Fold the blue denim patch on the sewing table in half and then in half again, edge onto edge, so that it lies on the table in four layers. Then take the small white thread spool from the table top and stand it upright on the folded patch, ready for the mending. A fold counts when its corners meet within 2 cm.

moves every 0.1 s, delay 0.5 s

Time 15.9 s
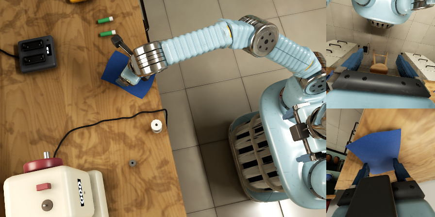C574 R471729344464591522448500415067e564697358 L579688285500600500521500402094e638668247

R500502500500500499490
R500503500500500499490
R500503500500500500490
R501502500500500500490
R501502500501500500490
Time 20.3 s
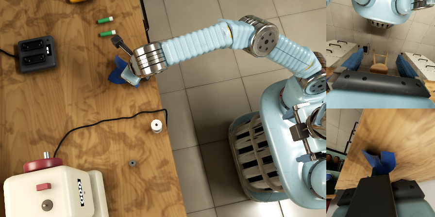C574 R471729344464591522448500415004e564697358 L579688285500600500521500402094e638668247

R501494500
R500489500
R501486500
R501489500
R501494500
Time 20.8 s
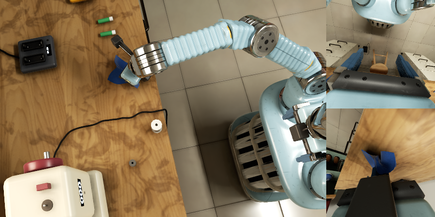C574 R471729344464591522448500415004e564697358 L579688285500600500521500402094e638668247

hold
hold
hold
hold
R501501500
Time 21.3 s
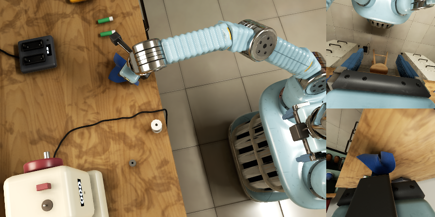C574 R470725344464591522448500415004e563698356 L579688285500600500521500402094e638668247

R501503500
R501505500
R501505500
R501505500
R501504500
R502503500
R502503500
R501502500
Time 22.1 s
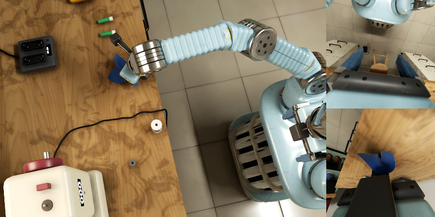C574 R470726344464591522448500415004e563698356 L579688285500600500521500402094e638668247

R501498500
hold
hold
hold
hold
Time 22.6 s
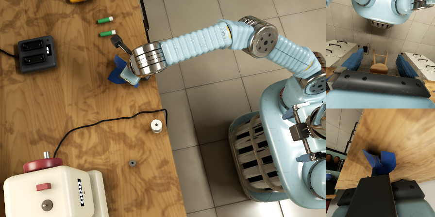C574 R470729344464591522448500415004e564697358 L579688285500600500521500402094e638668247

hold
hold
R501499499
R501500499
R501501499
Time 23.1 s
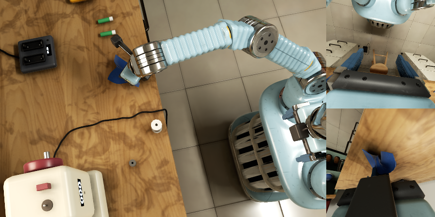C574 R471728344464591522448500415004e564697358 L579688285500600500521500402094e638668247

R501502500500500500519
hold
R500501500
hold
R500500500
R501499499
R500499499500500500523
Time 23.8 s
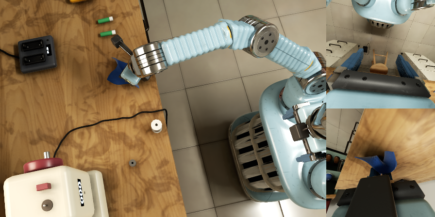C574 R471729344464591522448500415020e564697358 L579688285500600500521500402094e638668247

hold
R501500500
hold
R501500500500500500524
hold
R501501500
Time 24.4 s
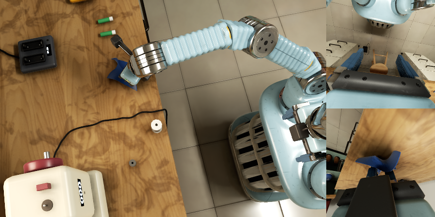C574 R470728344464591522448500415030e564697358 L579688285500600500521500402094e638668247

hold
R501501500500500500524
hold
hold
hold
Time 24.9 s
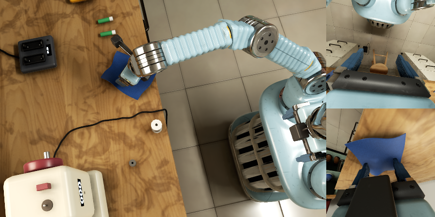C574 R471729344464591522448500415070e564697358 L579688285500600500521500402094e638668247

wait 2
R500501500500500500490
R500501500500500500490
R500501500500500500490
R501501500500500499490
R501501500500500499490
hold
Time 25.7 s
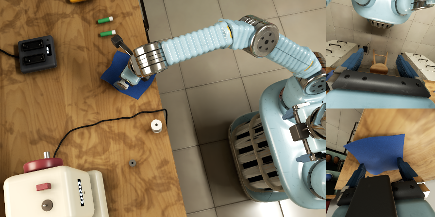C574 R471729344464591522448500415093e564697358 L579688285500600500521500402094e638668247

hold
hold
hold
R501498500500500500500
hold
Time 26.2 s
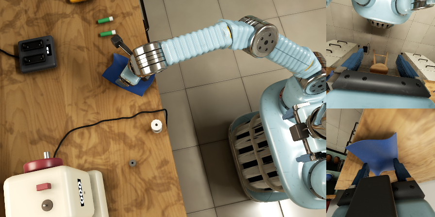C574 R471729344464591522448500415072e564697358 L579688285500600500521500402094e638668247

hold
hold
R501499500500500500518
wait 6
R501497500
R501494500
